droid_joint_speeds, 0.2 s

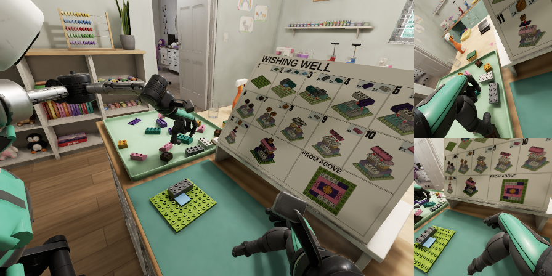R joints 91 108 -83 125 -51 32 -172, 462 -292 63, 0 70 -72, 100 0 0, 96, tips 15 -12 123, 21 106 124, 4 106 125, -13 107 122, -28 104 102. L joints 104 36 -81 111 52 -94 82, 574 73 68, -1 2 -100, -98 -20 1, 34, tips 15 -13 110, 15 -81 111, 6 -43 74, -10 -40 66, -21 -39 59. Torso joints 105. Camera 222 -382 393, 62 62 -48, 72 -70 4

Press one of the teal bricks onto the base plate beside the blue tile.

[0.00, 0.00, -0.01, 0.00, 0.01, 0.00, -0.01, 0.00, 0.000, 0.000, 0.000, 0.000, 0.000, 0.000, 0.000, 0.000, 0.000, 0.000, 0.000, 0.000, 0.000, 0.000, 0.000, -0.04, 0.20, 0.07, -0.31, -0.05, 0.15, -0.18, 0.64, 0.000, 0.000, 0.000, 0.000, 0.000, 0.000, 0.000, 0.000, 0.000, 0.000, 0.000, 0.000, 0.000, 0.000, 0.000, 0.000]
